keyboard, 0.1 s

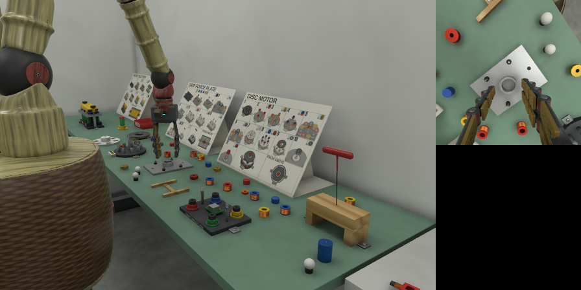R -196 387 1252, 0 100 1, -100 0 8, 55. Base. Camera 449, 0 28 96, 100 1 0

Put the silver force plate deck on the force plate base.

> f1
